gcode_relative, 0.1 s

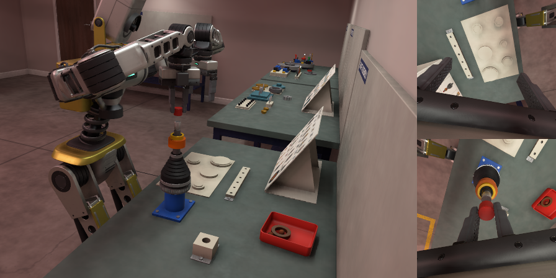R 350 -110 352, 0 0 -100, 79 61 0, 25. L 339 109 352, 0 0 -100, -86 50 0, 110. Base. Camera 745 -1009 632, -29 89 -35, 94 33 7

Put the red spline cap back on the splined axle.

T1 G91 G1 X-0.2 Y0.8 Z-5.4 A0.0 B0.0 C2.1 S0.2
